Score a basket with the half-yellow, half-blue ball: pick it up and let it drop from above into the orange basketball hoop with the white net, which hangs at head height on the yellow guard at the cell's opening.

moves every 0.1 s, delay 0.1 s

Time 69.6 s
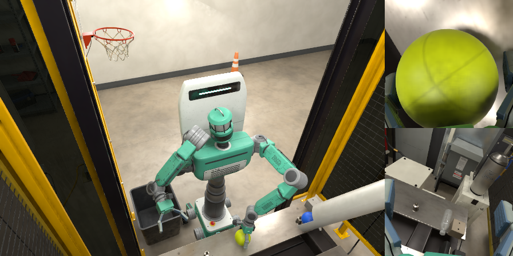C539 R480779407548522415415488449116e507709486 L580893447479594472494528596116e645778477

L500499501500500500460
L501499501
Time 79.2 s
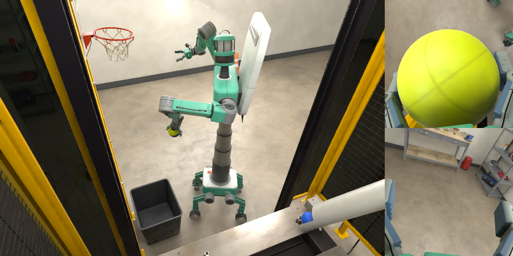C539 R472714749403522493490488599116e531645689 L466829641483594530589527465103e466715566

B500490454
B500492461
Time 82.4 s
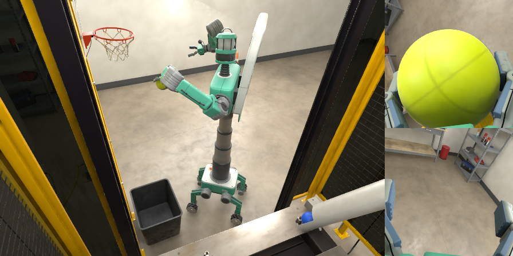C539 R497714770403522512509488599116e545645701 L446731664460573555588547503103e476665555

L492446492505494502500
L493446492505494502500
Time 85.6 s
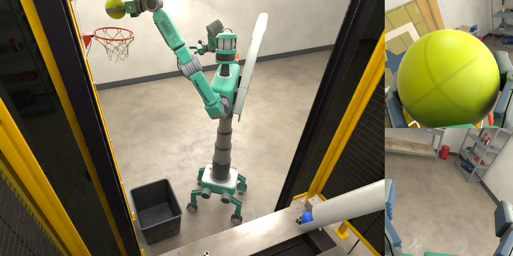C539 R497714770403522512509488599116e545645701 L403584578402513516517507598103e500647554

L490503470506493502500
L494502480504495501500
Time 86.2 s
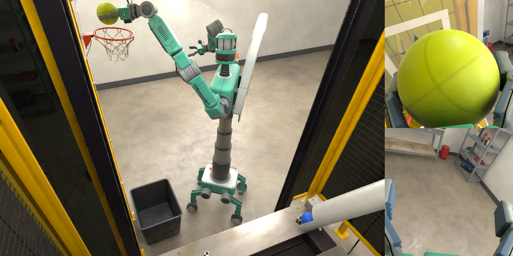C539 R497714769403522512509488599116e545645701 L399586568401511509509500600103e499649549

hold
hold
hold
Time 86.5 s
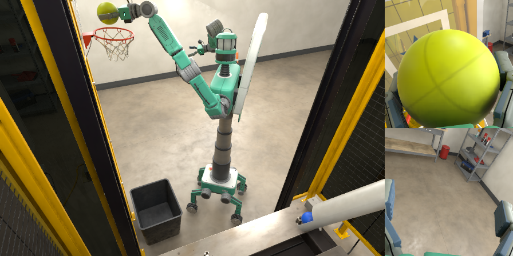C539 R497714769403522512509488599116e545645701 L399586568401511509509501600103e499649549

L504498503
hold
hold
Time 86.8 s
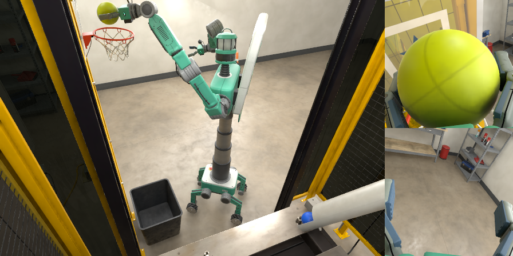C539 R497714769403522512509488599116e545645701 L399585569401511509509501600103e499649549

hold
hold
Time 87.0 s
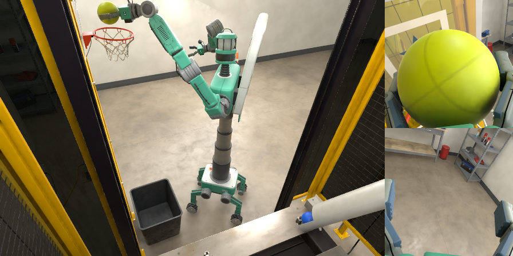C539 R497714769403522512509488599116e545645701 L399585569401511509509501600103e499649549

L501506500500500499500
L499513498500499497500
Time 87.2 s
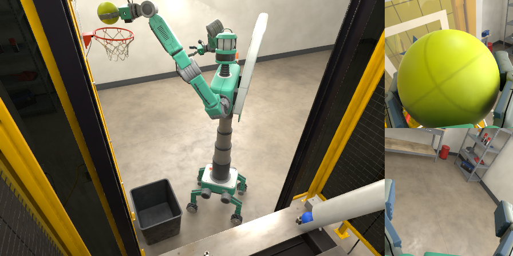C539 R497714769403522512509488599116e545645701 L399586569401511509509501600103e499649549

L498518495500500496500
L498521496500500496500
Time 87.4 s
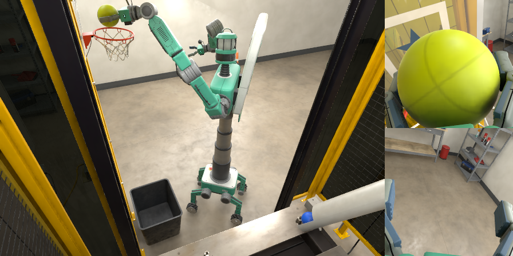C539 R497714770403522512509488599116e545645701 L398589568401513508508500600103e500649546

L499519497500500497500e503504483
L501515499500500498500
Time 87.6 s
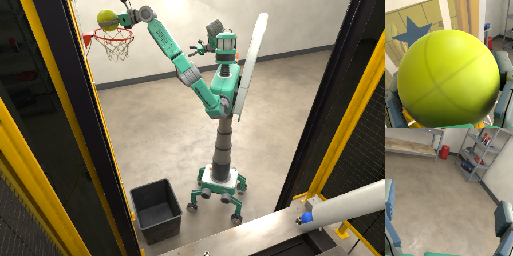C539 R497714769403522512509488599116e545645701 L397595567402516508508500600103e500651542

L502510500500500498500
L502506501499500498514
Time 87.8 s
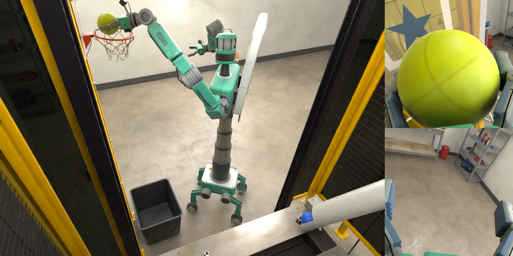C539 R497714769403522512509488599116e545645701 L397598567402517508508500600103e501651538

L502502502
hold
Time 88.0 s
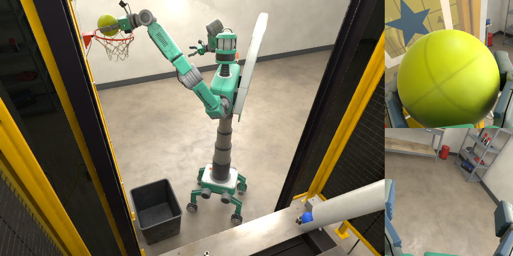C539 R497714769403522512509488599116e545645701 L397599567402519508508500600103e501652537

hold
L505497501
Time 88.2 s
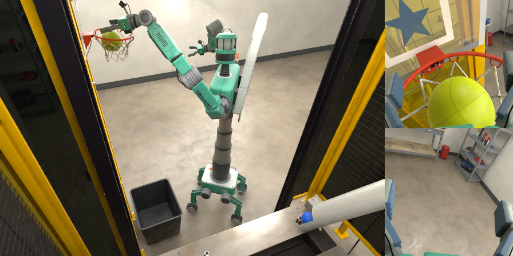C539 R497714769403522512509488599116e545645702 L397599567402519508508501600116e501652537

L512492504
L522487508
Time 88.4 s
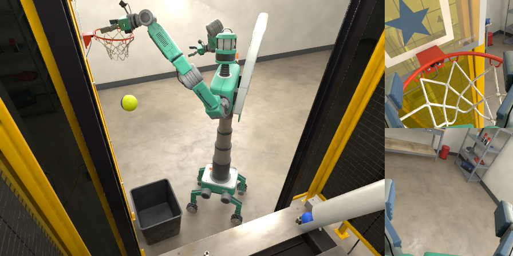C539 R497714769403522512509488599116e545645702 L398599567402519508508501600116e501652537

L532483515
L538483521e510494502
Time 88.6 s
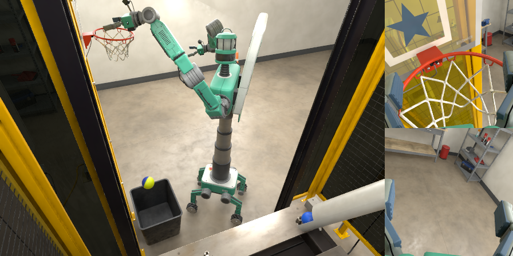C539 R497714769403522512509488599116e545645702 L403596569402519508508500600116e504650537

L542485528e504497502
L541489533e501499504
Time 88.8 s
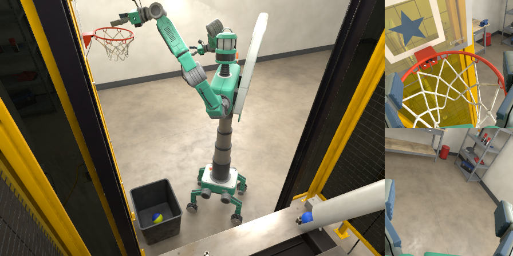C539 R497714769403522512509488599116e545645702 L411593574402518508508500600116e506649537

L539493537e498499508
L538496539e496499510
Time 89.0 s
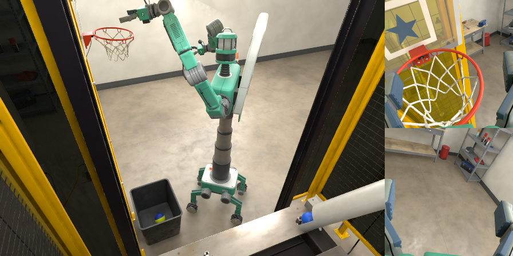C539 R497714769403522512509488599116e545645702 L422591583402518508508501600116e507648539

L534498537e494499512
L529499532e493499513
